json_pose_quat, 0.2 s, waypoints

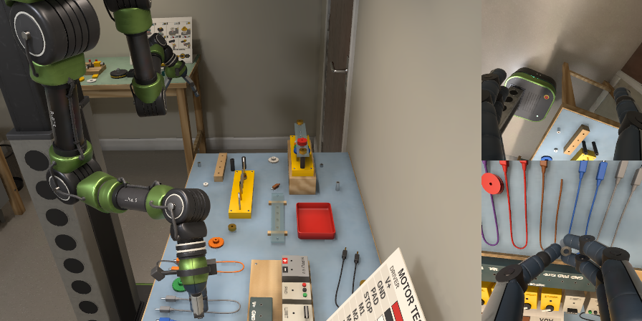R 327 -406 120, -1 -1 -100, -22 98 -1, 0, tips 0 -8 145, 12 11 146, -12 5 146. L 80 641 185, -1 -1 -100, 94 33 -1, 126, tips 0 75 145, 12 -74 147, -12 -74 147. Base. Camera 499 -1005 851, -9 85 -51, 100 7 -5
{"right": {"position": [0.327, -0.406, 0.120], "rotation": [0.003, 0.110, -0.994, 0.005], "gripper": 0.000, "thumb": [0.000, -0.008, 0.145], "index": [0.012, 0.011, 0.146], "middle": [-0.012, 0.005, 0.146]}, "left": {"position": [0.080, 0.641, 0.185], "rotation": [0.001, -0.577, -0.817, 0.004], "gripper": 0.126, "thumb": [0.000, 0.075, 0.145], "index": [0.012, -0.074, 0.147], "middle": [-0.012, -0.074, 0.147]}, "base": [0.000, 0.000, 0.000]}

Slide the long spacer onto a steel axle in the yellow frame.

{"right": {"position": [0.378, -0.282, 0.130], "rotation": [0.000, 0.262, -0.965, 0.000], "thumb": [0.000, -0.004, 0.144], "index": [0.012, 0.005, 0.144], "middle": [-0.012, 0.005, 0.145]}, "left": {"position": [0.080, 0.642, 0.185]}}
